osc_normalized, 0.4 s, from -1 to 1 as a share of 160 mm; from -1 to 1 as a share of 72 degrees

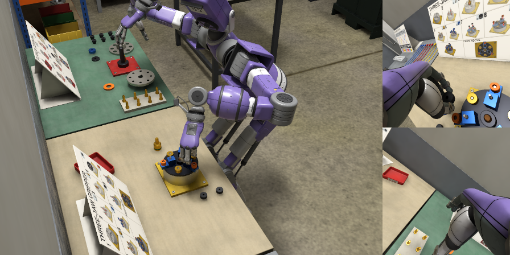R 422 -156 331, 0 0 -100, 100 0 0, 96, tips 15 -12 123, 21 106 124, 4 106 125, -13 107 122. L 441 423 152, -1 0 -100, -64 -77 1, 17, tips 15 -30 124, 25 -63 126, 6 -62 124, -10 -43 55. Base. Camera 888 1447 1211, -32 -70 -64, -90 43 -2

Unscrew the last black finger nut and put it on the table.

[0.000, 0.000, 0.000, 0.000, 0.000, 0.000, -1.00, 0.000, 0.000, 0.000, 0.000, 0.000, 0.000, 0.000, 0.000, 0.000, 0.000, 0.000, 0.000, 0.088, 0.543, -0.254, 0.000, -0.001, -0.240, 0.94, 0.003, -0.028, -0.019, -0.006, 0.016, -0.009, 0.000, 0.009, -0.003, 0.000, 0.000, 0.000, 0.000, 0.000, 0.000]
